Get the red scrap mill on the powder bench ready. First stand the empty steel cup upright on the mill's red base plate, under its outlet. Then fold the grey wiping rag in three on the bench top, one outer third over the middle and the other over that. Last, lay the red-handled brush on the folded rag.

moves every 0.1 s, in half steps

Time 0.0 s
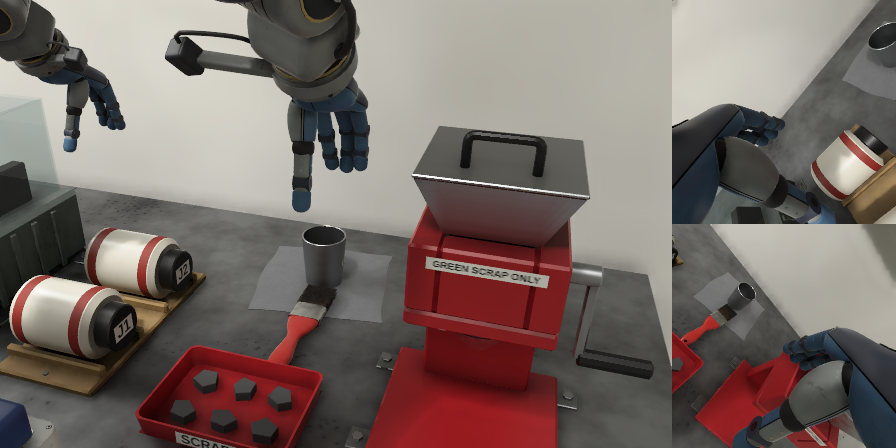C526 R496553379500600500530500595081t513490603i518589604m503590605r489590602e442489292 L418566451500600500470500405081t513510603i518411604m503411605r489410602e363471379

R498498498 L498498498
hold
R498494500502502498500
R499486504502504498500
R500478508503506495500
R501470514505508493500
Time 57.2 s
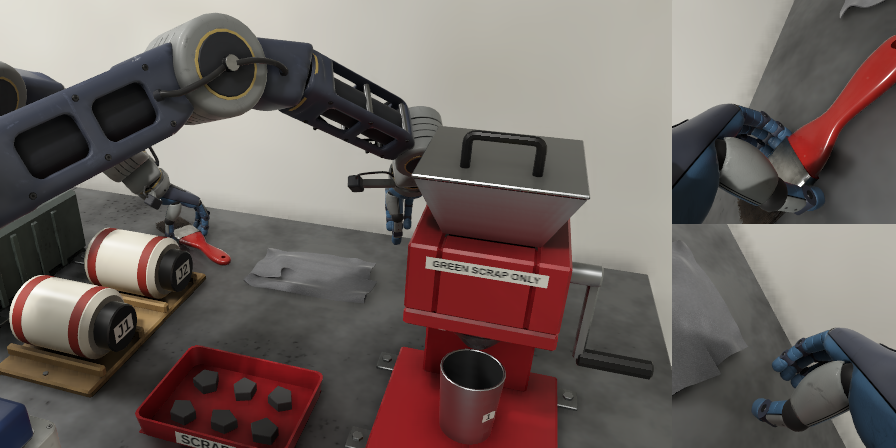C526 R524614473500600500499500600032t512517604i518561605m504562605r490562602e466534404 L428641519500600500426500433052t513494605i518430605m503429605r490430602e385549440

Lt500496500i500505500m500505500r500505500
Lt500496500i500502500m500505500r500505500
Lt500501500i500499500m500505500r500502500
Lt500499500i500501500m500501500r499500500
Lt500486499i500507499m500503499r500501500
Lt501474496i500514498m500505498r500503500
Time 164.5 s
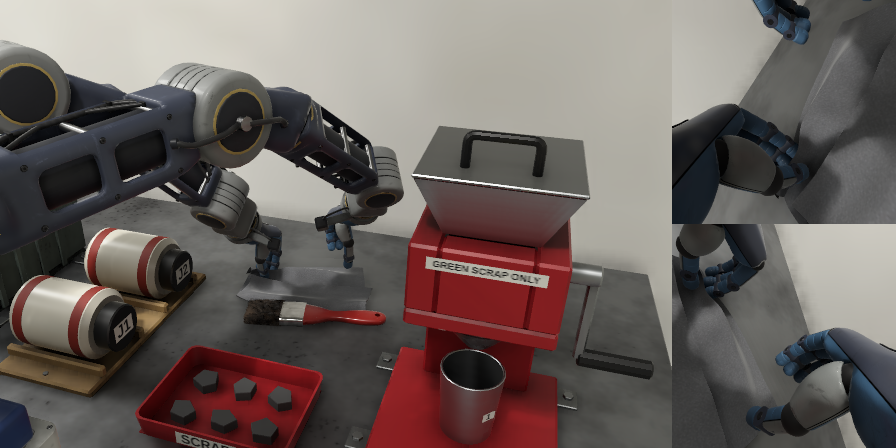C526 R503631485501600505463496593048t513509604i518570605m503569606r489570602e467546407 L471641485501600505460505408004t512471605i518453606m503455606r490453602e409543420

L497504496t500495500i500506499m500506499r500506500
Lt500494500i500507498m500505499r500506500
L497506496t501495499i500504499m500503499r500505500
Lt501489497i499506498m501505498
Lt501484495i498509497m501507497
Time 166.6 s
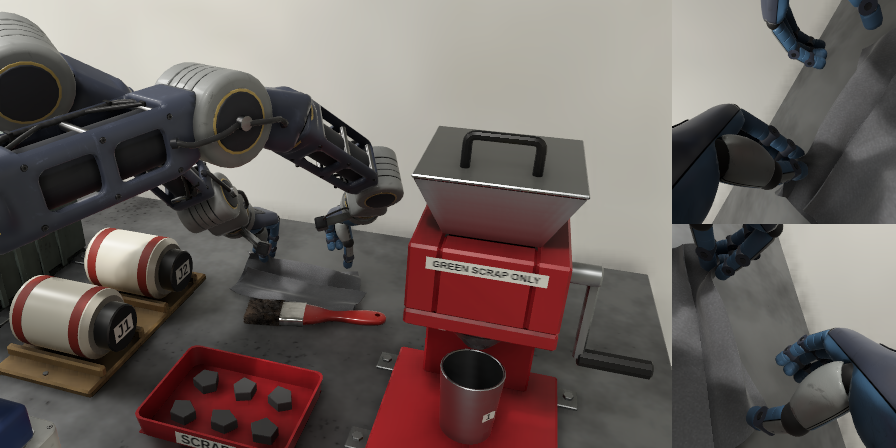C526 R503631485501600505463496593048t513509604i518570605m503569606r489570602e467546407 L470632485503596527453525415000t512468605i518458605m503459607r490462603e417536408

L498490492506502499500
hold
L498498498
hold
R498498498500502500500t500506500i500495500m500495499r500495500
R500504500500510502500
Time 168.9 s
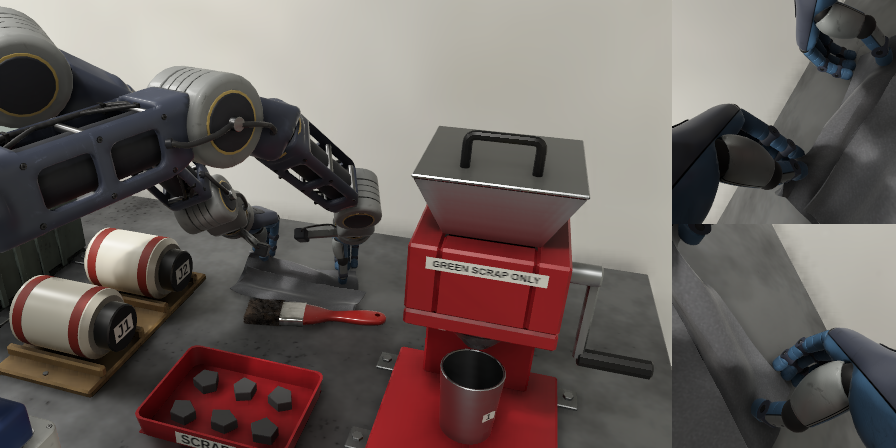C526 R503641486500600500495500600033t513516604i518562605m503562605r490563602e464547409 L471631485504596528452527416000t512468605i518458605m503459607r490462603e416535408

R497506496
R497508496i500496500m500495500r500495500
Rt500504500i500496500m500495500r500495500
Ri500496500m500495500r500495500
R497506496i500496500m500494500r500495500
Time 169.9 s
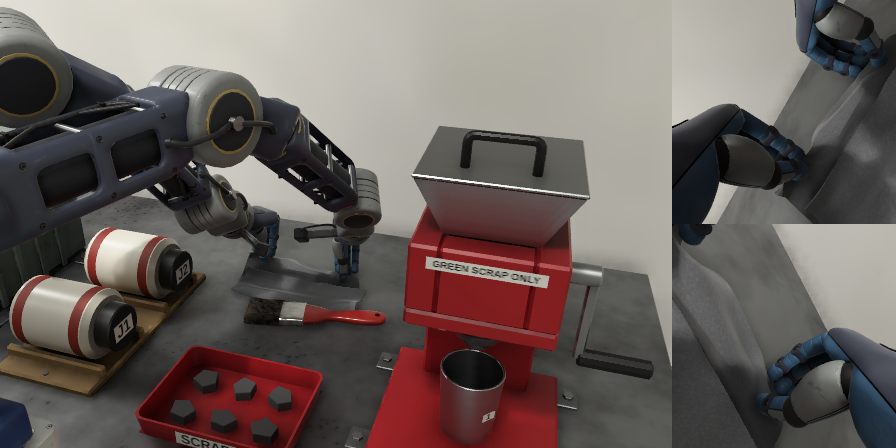C526 R503641485500600500496500600013t513522604i518550605m503546606r489547602e464547410 L471631485504596528452527416000t512468605i518458605m503459607r490462603e416535408

Ri500495500m500494499r500494500
Ri500495500m500494500r500494500
Ri500495500m500495500r500494500
R497506496i500495499
Ri500494498
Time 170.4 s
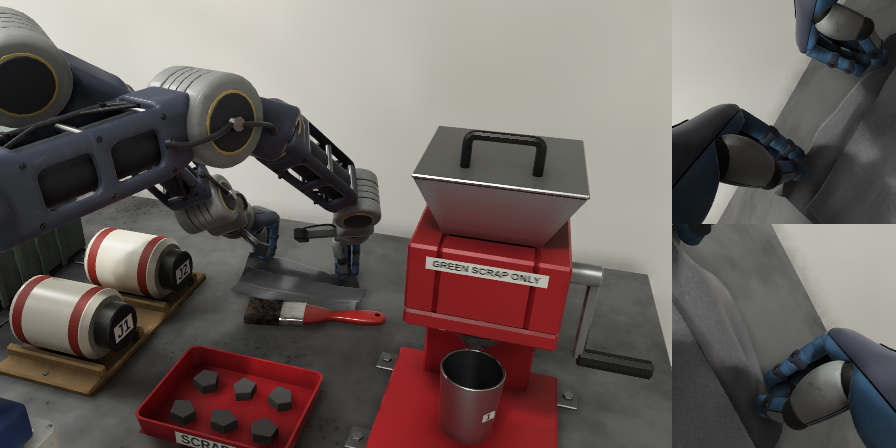C526 R503641486500600500495500600008t513520604i518542606m503539606r489539603e464547409 L471631485504596528452527416000t512468605i518458605m503459607r490462603e416535408

Rt500506499i500498499
R497506494500500500500t500510498i499497499m501497498
Rt500514497i499496498m501496498
hold
Rt500510498
hold
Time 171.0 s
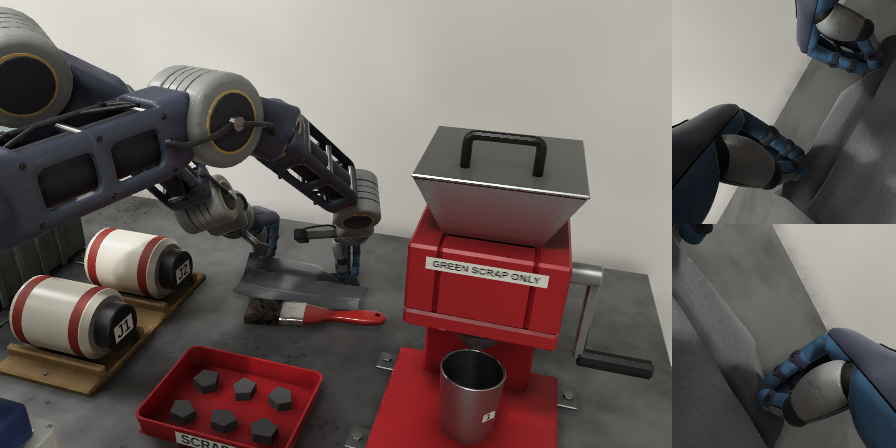C526 R503641485500600500496500600000t514526604i517539604m504538605r489538603e464547409 L471631485504596528452527416000t512468605i518458605m503459607r490462603e416535408

R497504496i500496499m500496498
Rt500512497i500494498m500495498
R499506494
R498506492t500514496i499493497
R498504490t500515496
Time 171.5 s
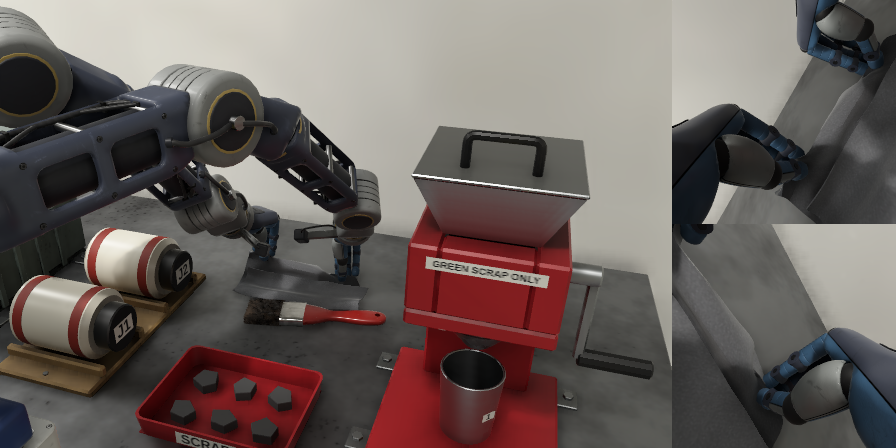C526 R503641485500600500496500600000t514526604i518539604m503538606r489538603e464547409 L471631485504596528452527416000t512468605i518458605m503459607r490462603e416535408

R498504488i498493497
Ri498493497
R498504492i499492496
R499502494
hold
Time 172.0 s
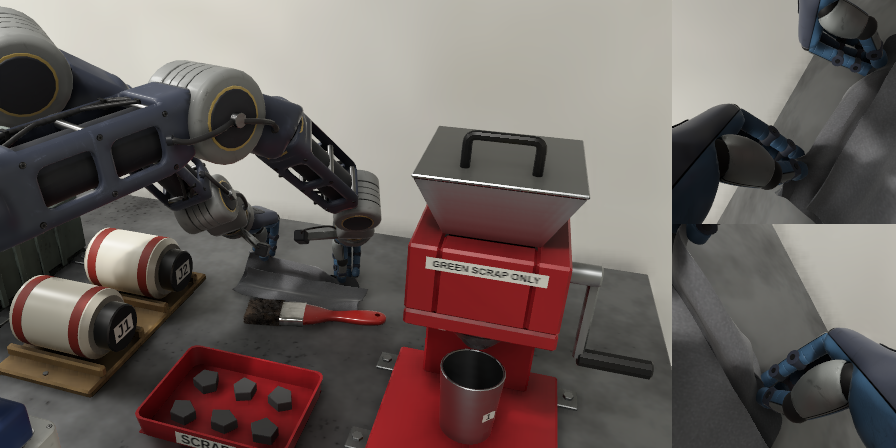C526 R504641484500600500496500600000t515527604i521538604m503539606r489538603e465546409 L471631485504596528452527416000t512468605i518458605m503459607r490462603e416535408

Ri496493497
hold
hold
Rt500515495
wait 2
R497500496498502498500
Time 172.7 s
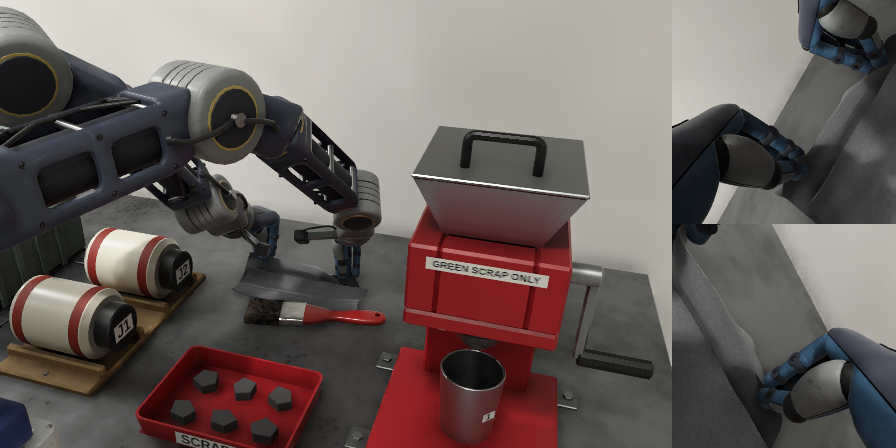C526 R504641484500600500496500600000t514527604i518538604m503539606r489538603e465546409 L471631485504596528452527416000t512468605i518458605m503459607r490462603e416534408

R498494498
R498488498502500500500
R500484500506500499500
R502480498510500498500
R501480496510500500500
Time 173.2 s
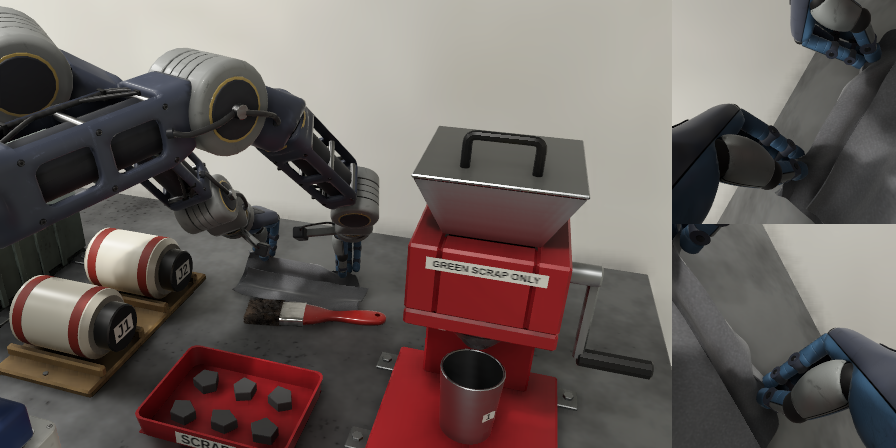C526 R504637484501600504497496600000t514527604i518538604m503538606r489538603e466543407 L471631485504596528452527416000t512468605i518458605m503459607r490462603e416534408

R503486495506500499500
hold
R498496498
hold
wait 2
R500496498502500500500
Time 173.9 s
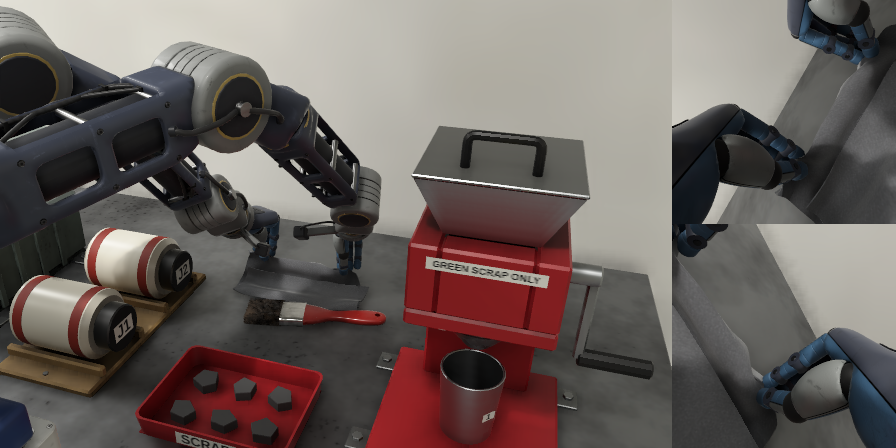C526 R504636484501600506496494600000t514527604i518538604m503538606r489538603e467541406 L471631485504596528452527416000t512468605i518458605m503459607r490462603e416534408

R501488494508500500500
R502480489515502501500
R501478485516504499500
R501482482514504499500
R502484479514504499500
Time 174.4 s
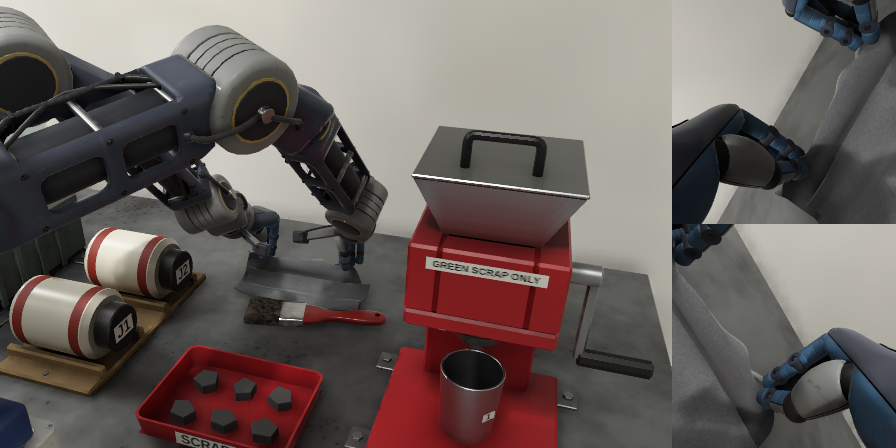C526 R505632481502598518499482598000t514527604i518538604m503538606r489538603e474537397 L471631485504596528452527416000t512468605i518458605m503459607r490462603e416534408

R500486478514504499500
R500490478512504500500e545508436
R500492480508504500500
R499494486
R497496494502500500500
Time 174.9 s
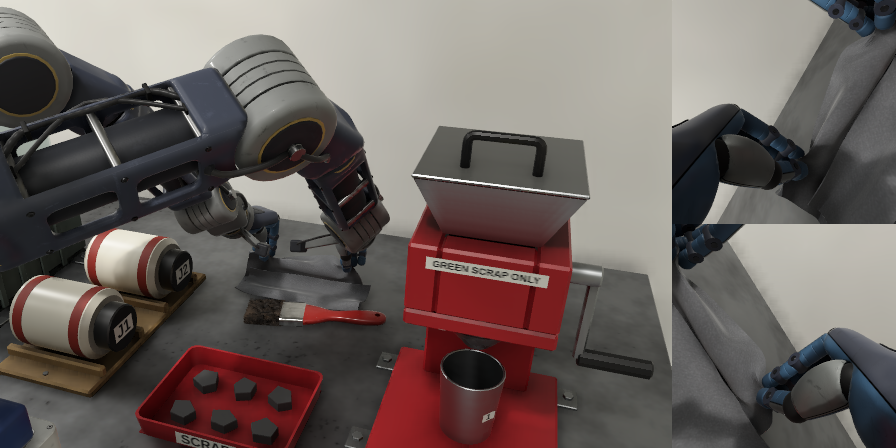C526 R505630477503597526502474597000t514527604i518538604m503538606r489538603e484538384 L471631485504596528452527416000t512468605i518458605m503459607r490462603e416535408

R498498498502500500500
L498498498
hold
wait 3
R497502496504498497500 L497502496506500499500
R499506496506496497500 L497506494510500500500
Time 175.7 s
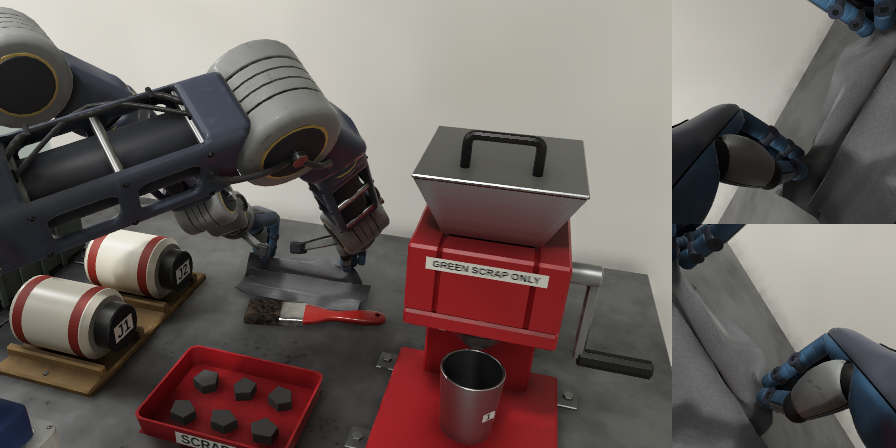C526 R505631477503596526502473596000t514527604i518538604m503538606r489538603e485539382 L471631485504596529452527416000t512468605i518458605m503459607r490462603e416535408

R499508494507494497500 L497508494510498500500
R499506494509494496500 L499508494510500498500
R498508490510496498500 L498506490510500498500
R498504490510498498500 L496504491510500498500
R497502486510500498500 L498504488510500498500
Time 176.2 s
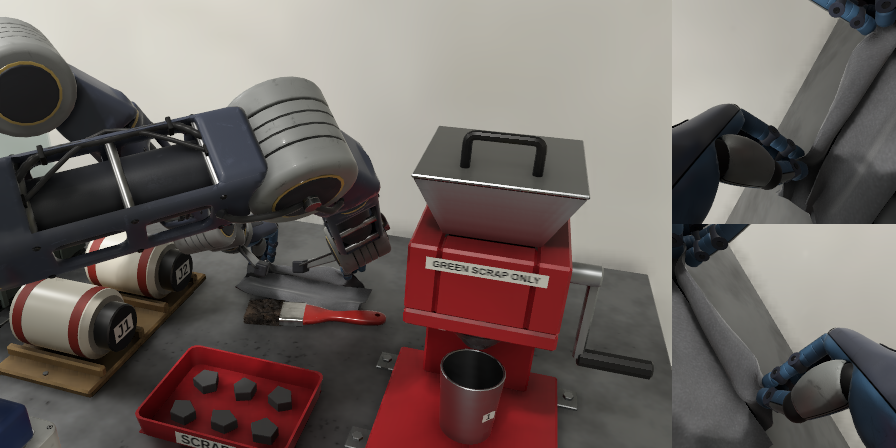C526 R506633476504594534497466594000t514527604i518538604m503538606r489538603e490546376 L470633483504592538453535419000t512468605i518458605m503459607r490462603e417537407

R497500486510500498500e518526464 L498502488508500498500
R496500491e510518480 L498500490
Re503508495 L497498496502500500500
hold
L498498498
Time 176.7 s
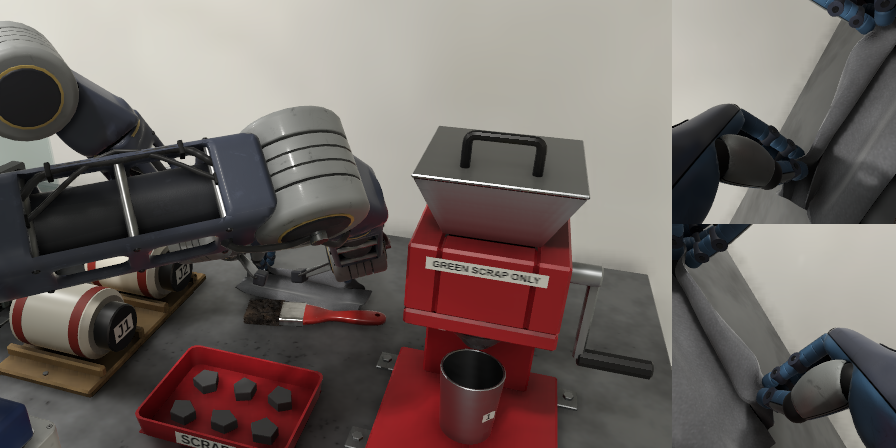C526 R505634474505592539496461592000t514527604i518538604m503538606r489538603e492549371 L470634482505590542453540421000t512468605i518458605m503459607r490462603e418538407

hold
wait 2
R497496493 L495498495
R495494487 L494498491502500500500
R495494483 L496498489504500499500
R495498483 L496498489506500499500
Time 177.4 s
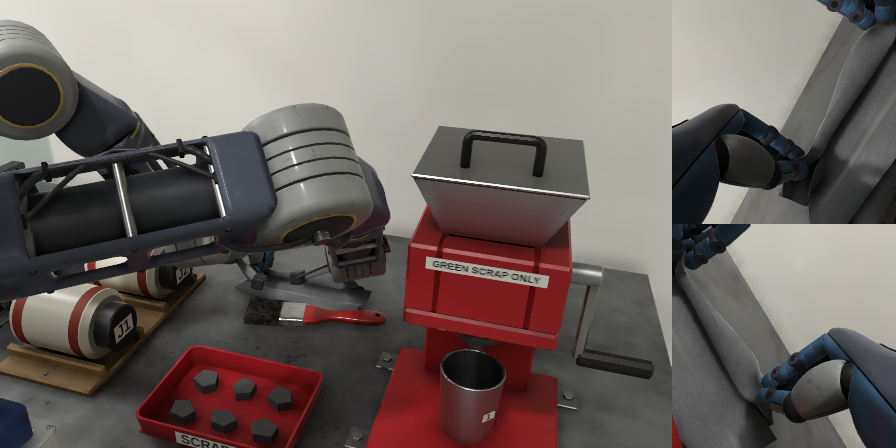C526 R505633472505592539497461592000t514527604i518538604m503538606r489538603e493548369 L470634480505590544453541422000t512468605i518458605m503459607r490462603e418537406

R493500483 L496498489506500499500
R493500483 L496500489504500499500
R495500483 L496502491504500499500
R493500485 L496500491504500499500
hold
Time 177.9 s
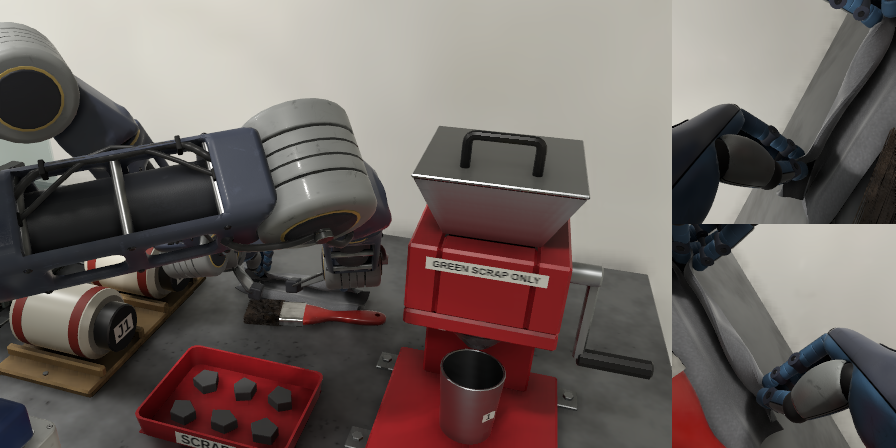C526 R504634468505592539497461592000t514527604i518538604m503538606r489538603e493547366 L469634478506588548454545423000t512468605i518458605m503459607r490462603e419538405

R497498496
hold
hold
R497498493498500500500 L498500498502500500500
R493498487496500501500 L497500496
R491500483496500501500 L497500494
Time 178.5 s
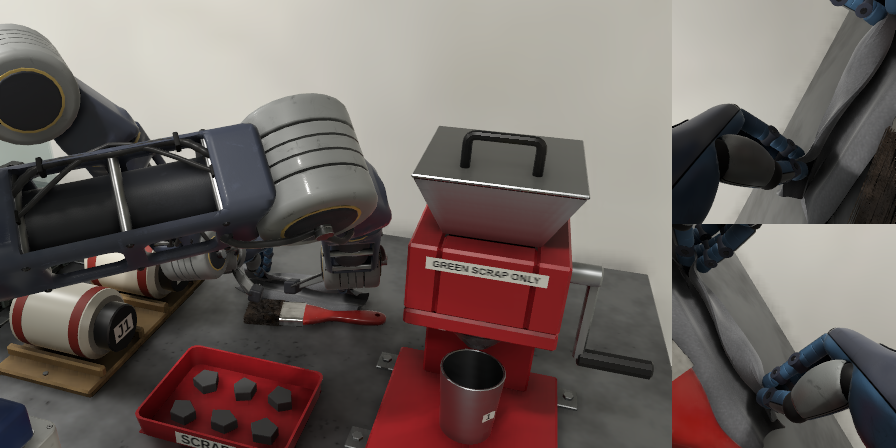C526 R503634466505593537497463593000t514527604i518538604m503538606r489538603e493545366 L469635478506587548454545424000t512468605i518458605m503459607r490462603e420538404

R491500483496500501500 L497498494
R493502485496500501500 L497498494
R493502487496500501500 L497500494
R493502487 L497500494
R496502489 L497500494
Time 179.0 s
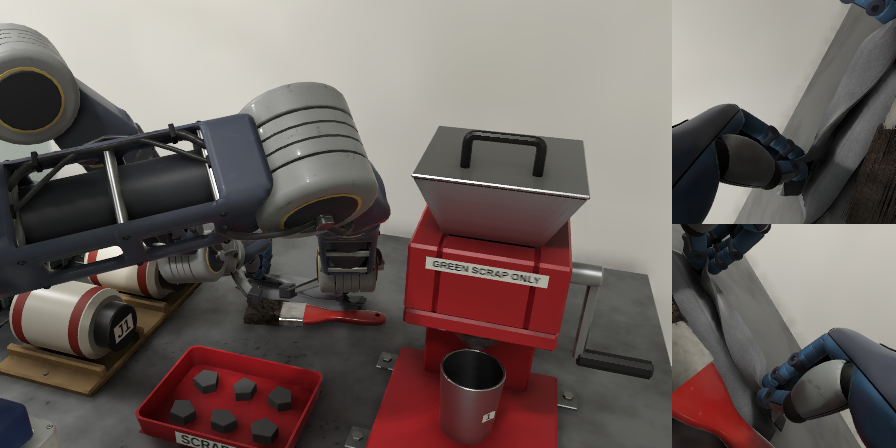C526 R502635462504594534497466594000t514527604i518538604m503538606r489538603e493543365 L469635477506587548454545424000t512468605i518458605m503459607r490462603e420538404

R497502493
hold
hold
hold
R498488500
R499478504498500498500
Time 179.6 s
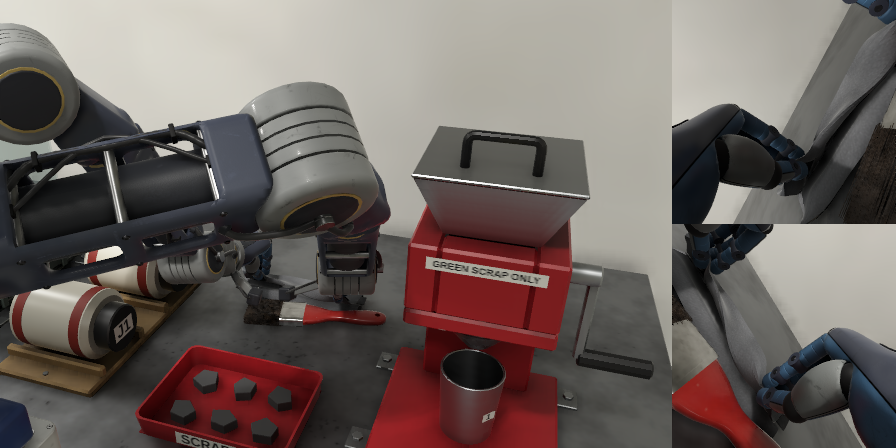C526 R502635462504594534497466594000t514527604i518538604m503538606r489538603e493543365 L469635476506587548454545424000t512468605i518458605m503459607r490462603e420538404

R499476504
R499476504500500500500
R498480498502500500500
R497484494504500499500
R496492489506500499500
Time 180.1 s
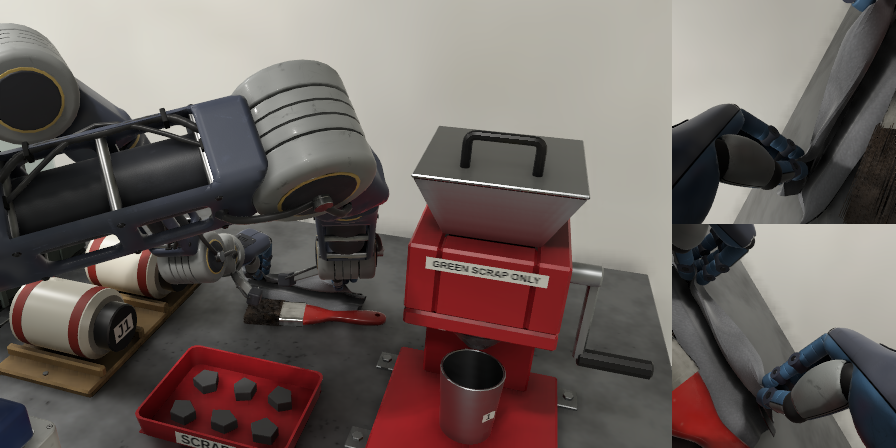C526 R502630462505594535497465594000t514527604i518538604m503538606r489538603e493539364 L469635476506587548454545424000t512468605i518458605m503459607r490462603e420538404

R495498485
R498500488502500500500
hold
R498498498
hold
R498498500
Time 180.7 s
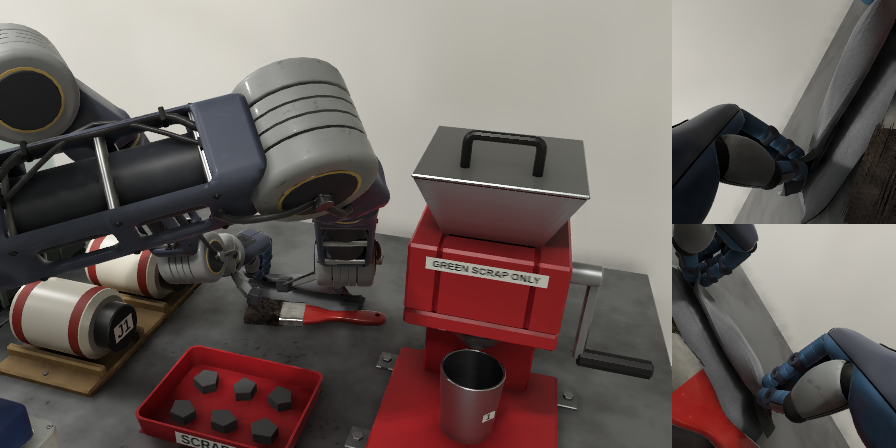C526 R501630461505593537497464593000t514527604i518538604m503538606r489538603e493538363 L469635476506587548454545424000t512468605i518458605m503459607r490462603e420538404

R498504502500496500500
R497512507498492498500
R500516508495492497500
R500516508491492498500
R502516508489494498500
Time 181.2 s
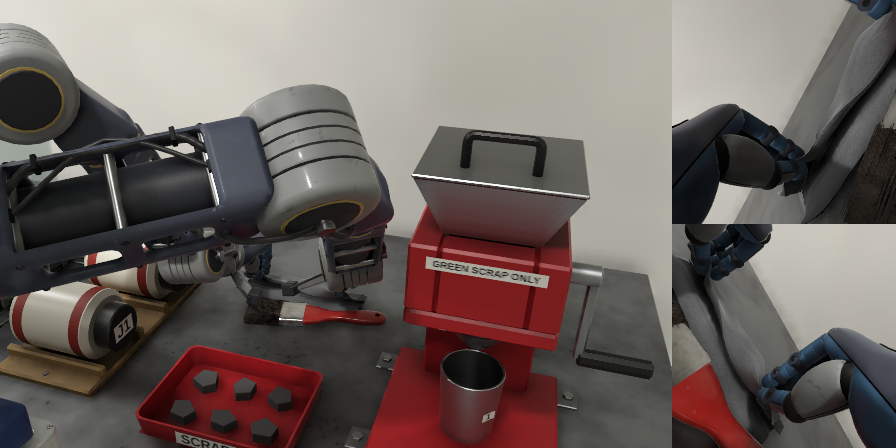C526 R502634462504594533491467594000t514527604i518538604m503538606r489538603e494543364 L469635476506587548454545424000t512468605i518458605m503459607r490462603e420538404

R501514506492496500500
R499510504492496500500
R498506502492496500500
R498500502494496499500
hold
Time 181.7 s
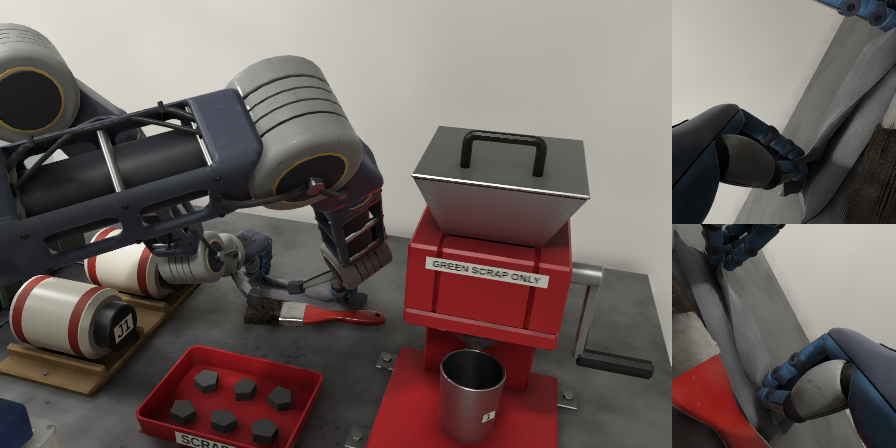C526 R502637464503596526487474596000t514527604i518538604m503538606r489538603e489540373 L469635476506587548454545424000t512468605i518458605m503459607r490462603e420538404

hold
hold
R498498498496502501500
R498498498492502502500t500509497i499500499m500502499r499506500
R498498500490500500500t499498499i500513502m500514500r499514501
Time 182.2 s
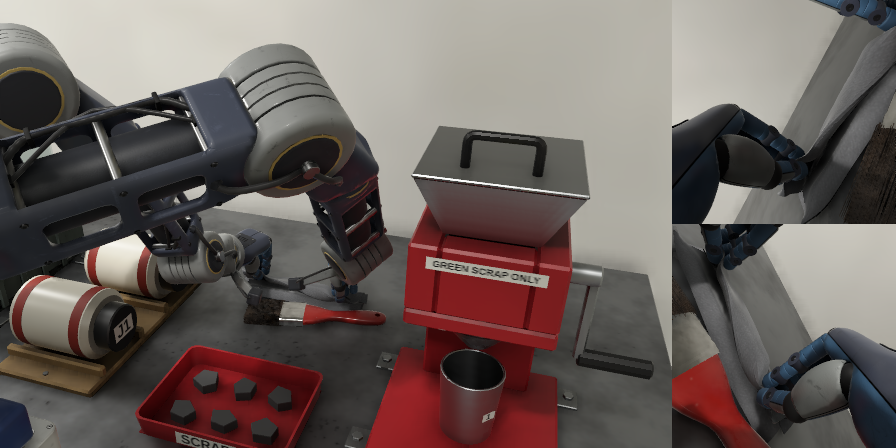C526 R502637464503597523487478597000t514527604i518538604m503539606r489539603e488538376 L469635476506587548454545424000t512468605i518458605m503459607r490462603e420538404

R500498502490500500500t499491500i501522501m500522500r500519500
R499496504490500502500t499489500i500522500m500516500r500519501
R498496502490500502500t499492501i500514500m500511500r501511499
R498496502490500500500i499507499m500505499r501506499
R498496502490500500500t500499500m500504500
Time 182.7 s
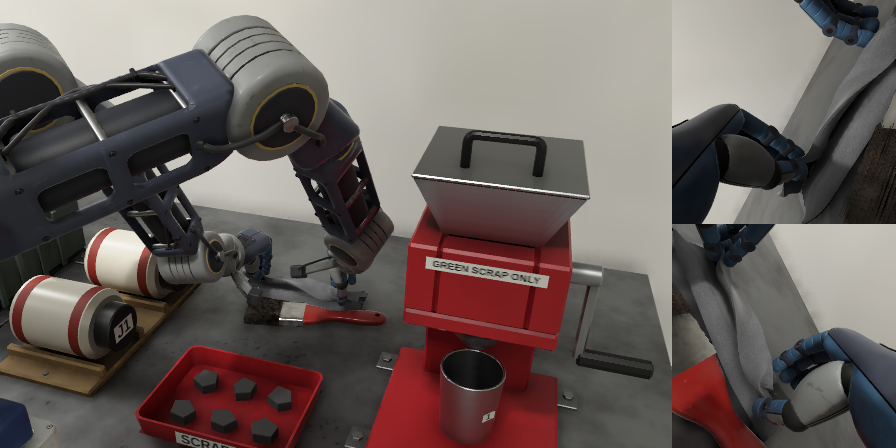C526 R502637464502599514488486598030t512517604i518561606m503559605r489560603e481533386 L469635476506587548454545424000t512468605i518458605m503459607r490462603e420538404

R498496502490500502500
R498496502490500502500
R498496502490500500500
R498496500492500500500
R498498500
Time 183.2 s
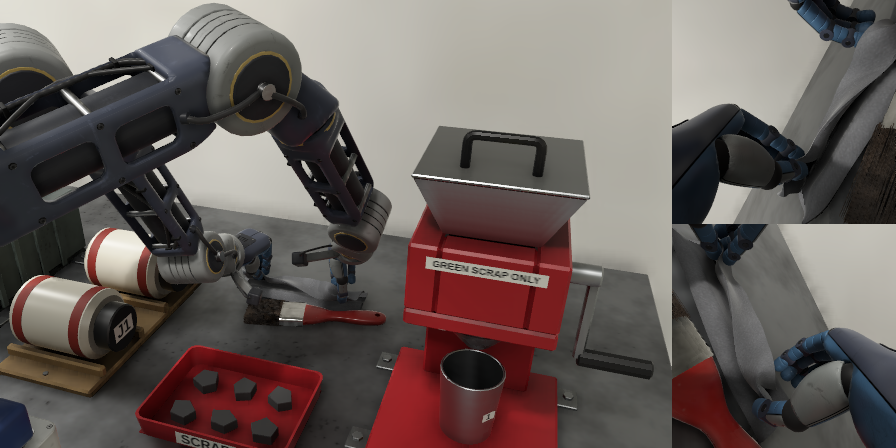C526 R502637465501600505487495599032t513517604i517562605m503562605r490562602e475531393 L469635476506587548454545424000t512468605i518458605m503459607r490462603e420538404

R498498500498500500500
R498498498
hold
hold
R495496495492502502500
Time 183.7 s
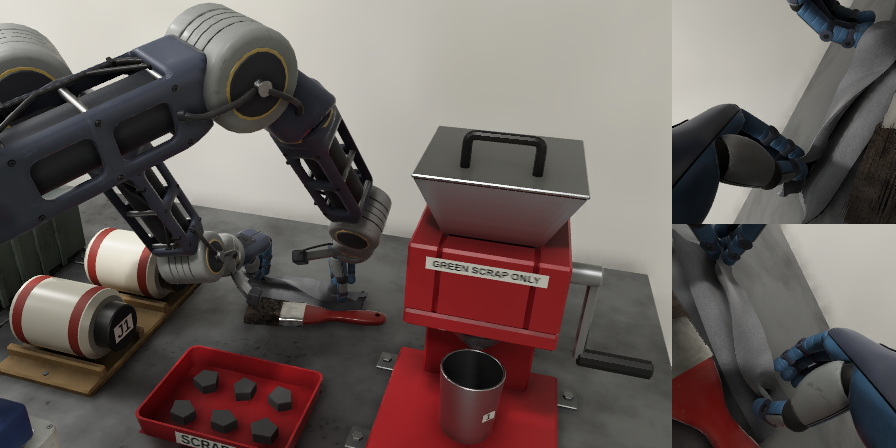C526 R502637465500600504487497599032t513517604i517562605m503562605r490562602e474531394 L469635476506587548454545424000t512468605i518458605m503459607r490462603e420538404

R490496490486504501500
R486494490490504500500
R482496491496504501500 L498498498
R475496495500504500500
R471496499500504500500
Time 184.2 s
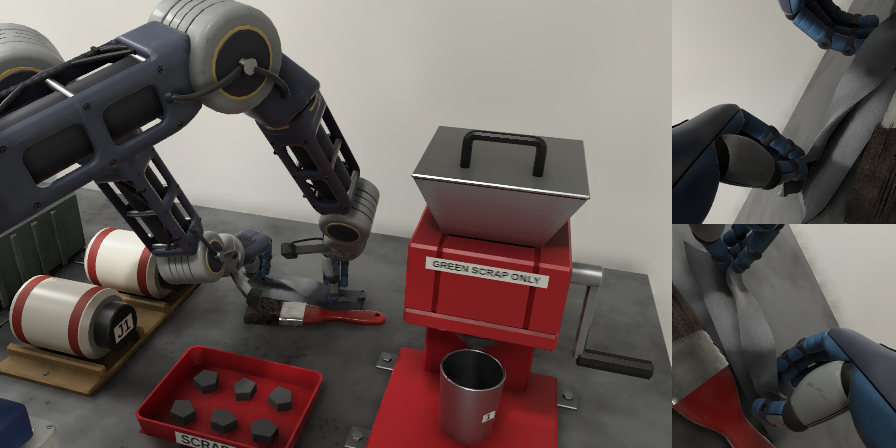C526 R498636463500600497491503600032t513517604i517562605m503562605r490562602e471527397 L469635476506587548454545424000t512468605i518458605m503459607r490462603e420538404

R470494502500504500500
R470496502500504500500
R472494501500506500500
R474494501
R484494501
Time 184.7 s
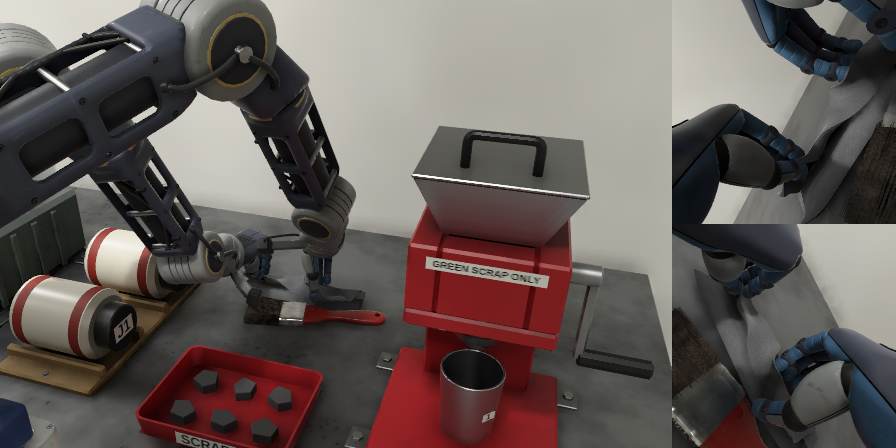C526 R491635464499600497495503600032t513517604i517562605m503562605r490562602e469524396 L469635476506587548454545424000t512468605i518458605m503459607r490462603e420538404

R494496499
hold
hold
hold
R500500498500502500500t500505500i500496500m500495500r500495500
Re509504492
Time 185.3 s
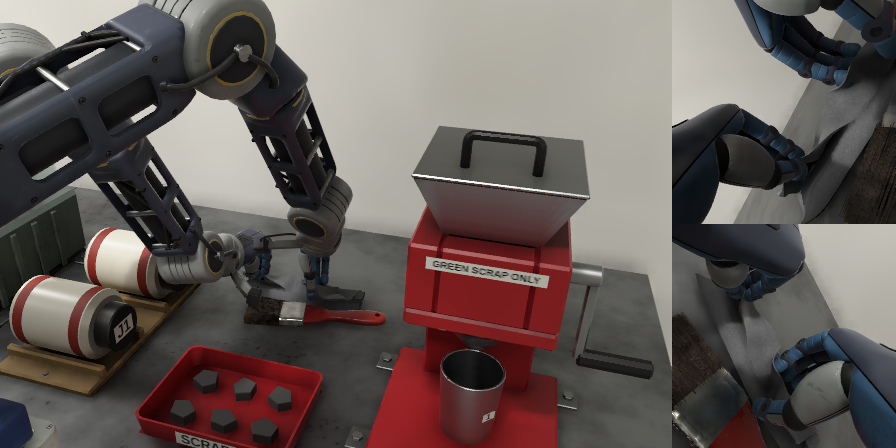C526 R490635464499600496496504600028t513519604i517560605m503559605r490560602e469524396 L469635476506587548454545424000t512468605i518458605m503459607r490462603e420538404

R500500498i500496500m500495500r500495500
Rt500504500i500496500m500495500r500495500
Ri500496500m500495500r500495500
R498498498t500503500i500496500m500495500r500495500
Rt500503500i500496500m500495500r500495500
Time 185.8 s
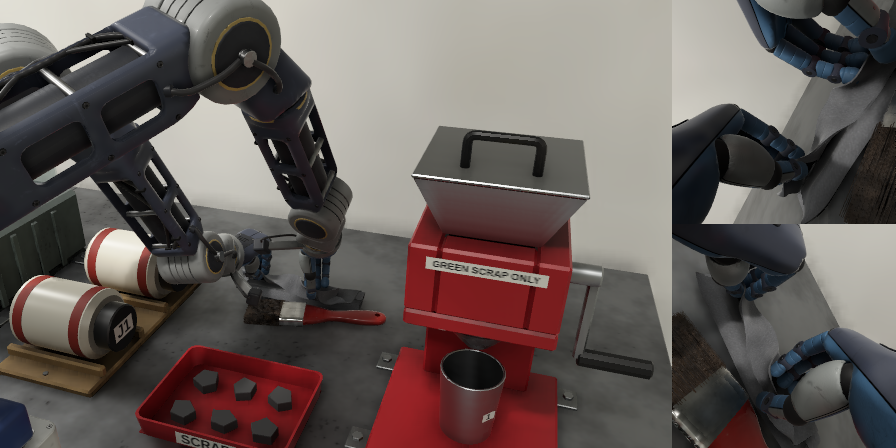C526 R490636464499600496496504600016t513524604i517554605m503552605r490552602e471524395 L469635476506587548454545424000t512468605i518458605m503459607r490462603e420538404

Rt500504500i500496500m500495500r500495500
Rt500504500i500496500m500494500r500495500
Rt500504500i500495500m500494500r500495500
Rt500504500i500495500m500494500r500495500
Rt500504500i500495500m500494500r500495500
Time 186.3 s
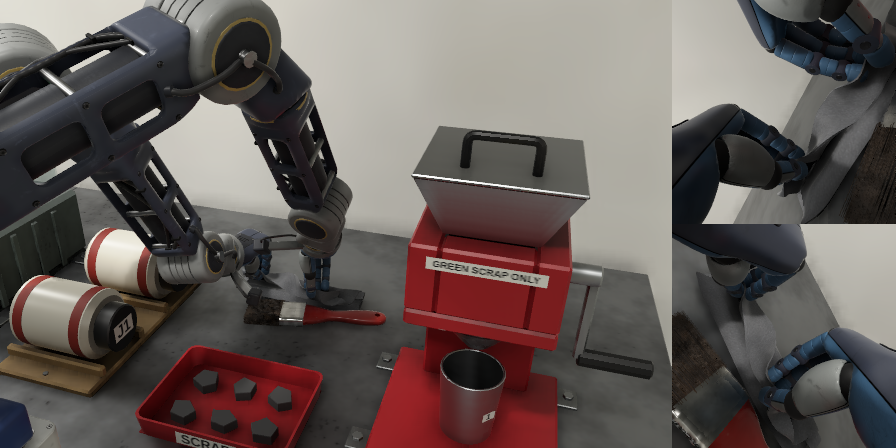C526 R490636464499600496496504600003t513530604i517547605m503543606r490544602e471524395 L469635476506587548454545424000t512468605i518458605m503459607r490462603e420538404

Rt500504500i500495500m500494499r500495500
Rt500504500i500495500r500495500
Rt500505500i500494499r500496500
Rt499506499i500494498
Rt499507499i500494498
Rt500507498m501497499
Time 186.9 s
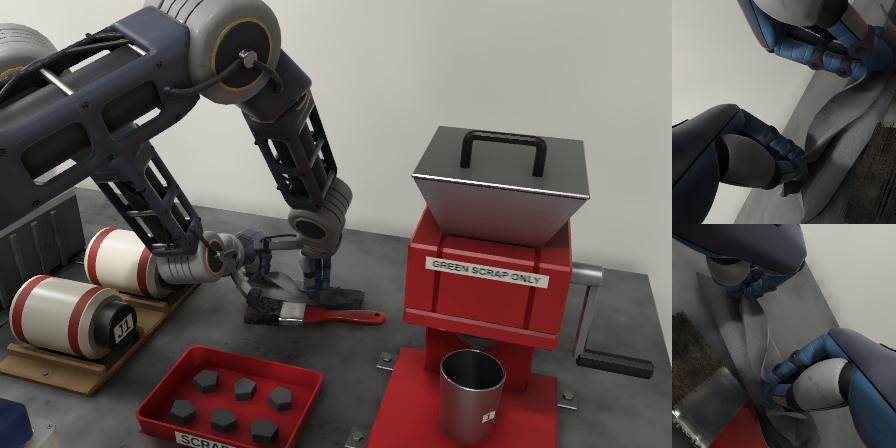C526 R490636464499600496496504600000t513532606i518543606m503541606r490538602e471524395 L469635476506587548454545424000t512468605i518458605m503459607r490462603e420538404

Rt500512496i499493497m501495498
R500498498502500498500t501518493i499489496m501493497
R500498498504498497500
R501498494506496499500
R500496490508498498500i498490496
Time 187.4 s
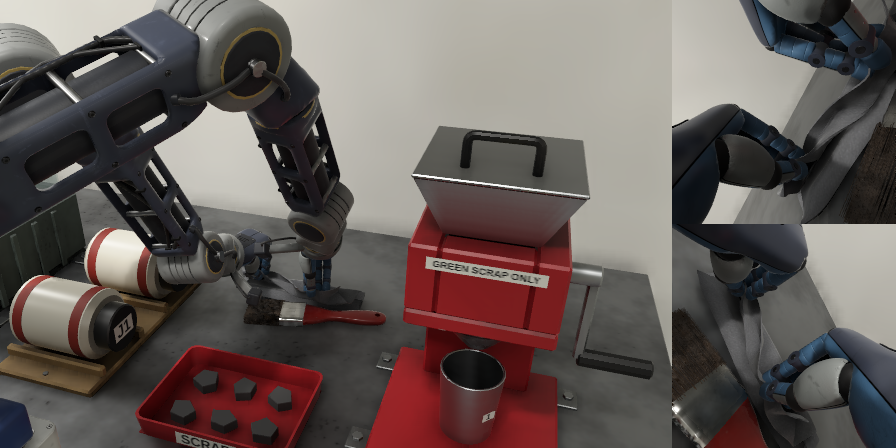C526 R491636463501600500494500600000t514533605i519541605m503540606r490538602e473525392 L469635476506587548454545424000t512468605i518458605m503459607r490462603e420538404

R498496488510498498500t500518493
R498498488510498498500
R500500488510498500500
R500496490510498500500
R498496492508498498500
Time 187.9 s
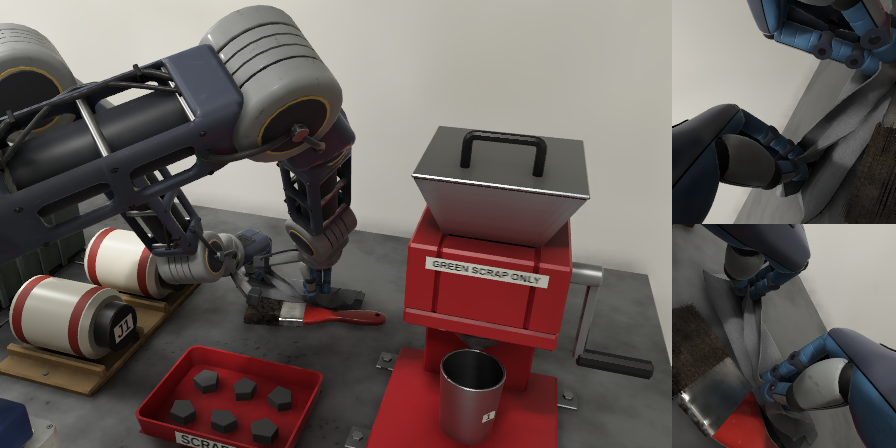C526 R491635461501600508493492599000t514533605i520541605m503539606r490538602e485531378 L469635476506587548454545424000t512468605i518458605m503459607r490462603e420538404

R499498494506498499500
R499498496
hold
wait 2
R498496498
R498492500
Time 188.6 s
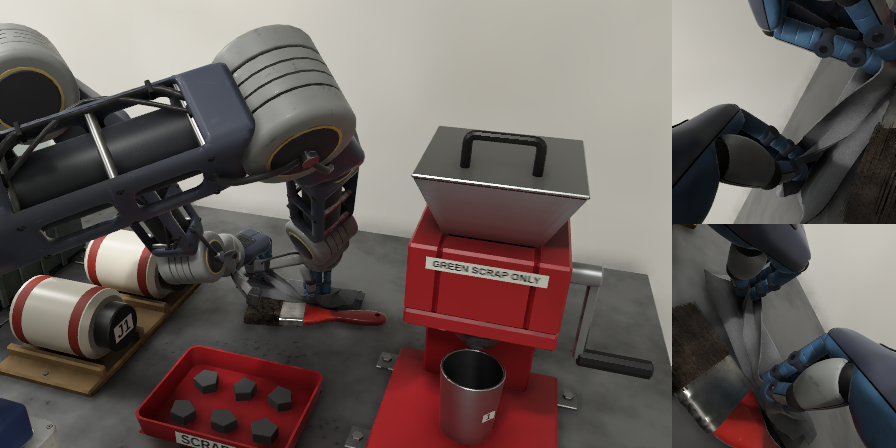C526 R491635461502599510492490599000t514533605i520541605m503539606r490538602e488534373 L469635476506587548454545424000t512468605i518458605m503459607r490462603e420538404

R498492502
R498492502
R498494502
R499494504
R498496502
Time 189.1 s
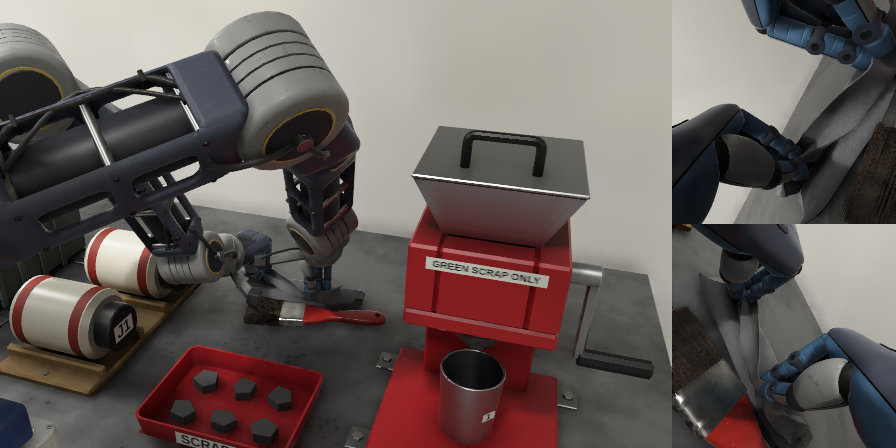C526 R491634462502599510492490599000t514533605i520541605m503539606r490538602e486532376 L469635476506587548454545424000t512468605i518458605m503459607r490462603e420538404

hold
L500498498
hold
hold
Re484486523 L498496500496502501500t502485495i499509497
R500496500498496500500e467472543 L496494503490504502500t501492497i500502499m500500498r499494500
